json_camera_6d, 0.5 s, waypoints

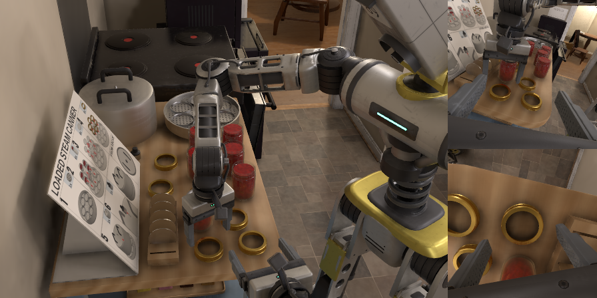R -36 196 1139, -1 81 58, -84 31 -45, 88. L 67 200 943, -32 -41 86, 95 -18 26, 94. Base. Camera 891, 1 -81 -59
{"right": {"position": [-0.036, 0.196, 1.139], "rotation": [0.546, 0.493, -0.678, -0.838, 0.309, -0.449], "gripper": 0.088}, "left": {"position": [0.067, 0.200, 0.943], "rotation": [-0.046, -0.896, -0.441, 0.948, -0.179, 0.265], "gripper": 0.094}, "base": [0.000, 0.000, 0.000]}

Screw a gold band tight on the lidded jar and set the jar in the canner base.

{"right": {"position": [-0.036, 0.238, 1.169], "rotation": [0.548, 0.492, -0.676, -0.836, 0.314, -0.450], "gripper": 0.088}, "left": {"position": [0.067, 0.200, 0.943], "rotation": [-0.046, -0.896, -0.442, 0.948, -0.179, 0.265], "gripper": 0.094}, "base": [0.000, 0.000, 0.000]}
